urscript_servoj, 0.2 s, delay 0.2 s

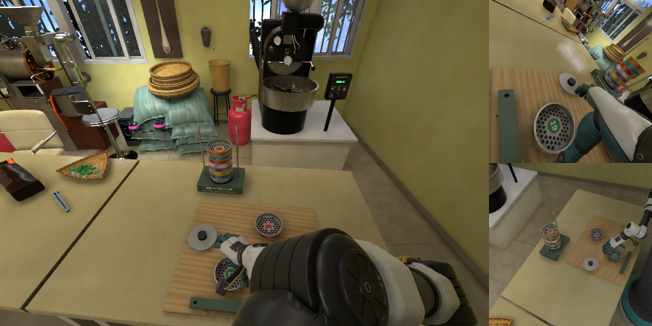R joints -53 33 134 -17 -52 63, 217 -337 86, 6 -2 -100, 92 -39 7, 96, tips 15 -29 114, 22 122 113, 4 123 115, -13 123 111, -28 118 92. Torso joints 453. Base. Head -62 38. Camera 28 -80 748, 37 -69 -62, -88 -47 0
servoj([-0.9216, 0.5828, 2.3328, -0.2886, -0.9087, 1.0951])
rq_move(0)
set_thumb([0.015, -0.029, 0.114])
set_index([0.022, 0.122, 0.113])
set_middle([0.004, 0.123, 0.115])
set_ring([-0.013, 0.123, 0.111])
set_little([-0.028, 0.118, 0.092])
set_torso([0.453])
set_base([0.000, 0.000, 0.0000])
set_head([-1.0785, 0.6714])

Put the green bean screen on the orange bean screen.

servoj([-0.9469, 0.5590, 2.3372, -0.3142, -0.8798, 1.0835])
set_thumb([0.015, -0.029, 0.113])
set_middle([0.004, 0.123, 0.114])
set_little([-0.028, 0.119, 0.090])
set_head([-1.0761, 0.6701])
